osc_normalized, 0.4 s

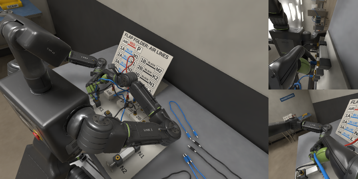R 304 91 188, -60 56 -57, 69 73 0, 2, tips 15 34 124, 16 59 125, 6 44 74, -10 40 65, -21 39 59. L 301 96 64, -35 -72 -59, 92 -15 -36, 0, tips 6 -39 122, 17 -58 126, 7 -45 63, -10 -43 56, -22 -42 51. Base. Camera -120 -462 826, 58 40 -71, 61 -79 6

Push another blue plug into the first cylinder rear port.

[0.000, 0.000, 0.000, 0.000, 0.000, 0.000, 0.98, -0.006, 0.002, 0.001, 0.000, 0.000, 0.000, 0.000, 0.000, 0.000, 0.000, 0.000, 0.000, 0.000, 0.000, 0.000, -0.002, 0.000, 0.014, 0.000, 0.000, 0.000, 0.99, 0.000, 0.000, 0.000, -0.004, -0.005, 0.006, 0.000, 0.000, 0.000, 0.000, 0.000, 0.000, 0.000, 0.000, 0.000, 0.000, 0.000, 0.000]
